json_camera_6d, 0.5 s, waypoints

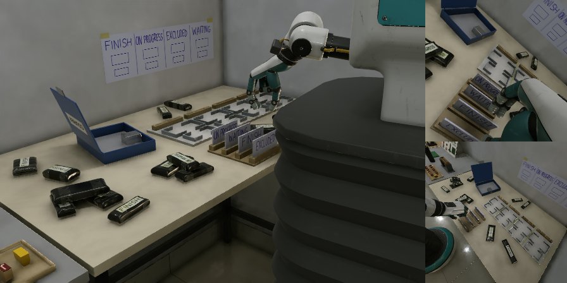R 135 -96 1130, 3 93 36, -77 -21 60, 32, tips 15 22 125, 24 69 126, 6 70 125, -10 40 66, -22 39 59. Base. Camera 476, -3 -93 -37
{"arm": {"position": [0.135, -0.096, 1.130], "rotation": [-0.637, 0.294, -0.713, -0.771, -0.205, 0.603], "gripper": 0.032, "thumb": [0.015, 0.022, 0.125], "index": [0.024, 0.069, 0.126], "middle": [0.006, 0.070, 0.125], "ring": [-0.010, 0.040, 0.066], "little": [-0.022, 0.039, 0.059]}, "base": [0.000, 0.000, 0.000]}

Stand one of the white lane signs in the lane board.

{"arm": {"position": [0.141, -0.047, 1.138], "rotation": [-0.663, 0.291, -0.690, -0.748, -0.218, 0.626], "gripper": 0.021, "thumb": [0.015, 0.028, 0.124], "index": [0.024, 0.065, 0.125], "middle": [0.006, 0.065, 0.125], "ring": [-0.010, 0.040, 0.065], "little": [-0.021, 0.039, 0.059]}, "base": [0.000, 0.000, 0.000]}
